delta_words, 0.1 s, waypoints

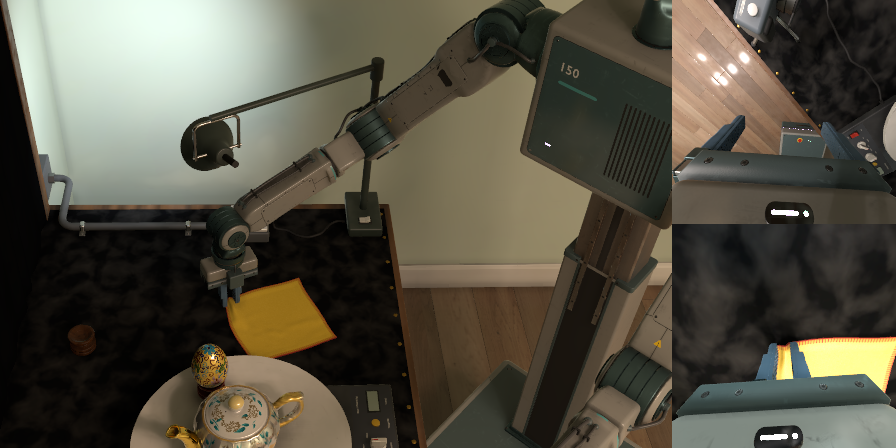R -144 1530 1372, 0 100 0, 89 0 45, 17. L 285 1307 616, 0 100 0, -75 0 66, 110. Camera 1543, 4 69 73, 100 -6 0

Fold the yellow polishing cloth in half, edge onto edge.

R right 7 down 3 away 4 tipaway 0 close 8 L left 1 tipaway 0
